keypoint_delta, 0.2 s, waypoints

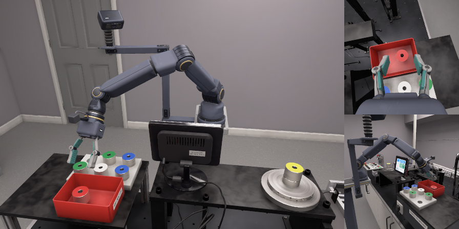R -287 465 624, -20 75 -63, -95 0 31, 62. Camera 565, 0 43 90, 100 1 0

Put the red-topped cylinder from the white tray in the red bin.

done
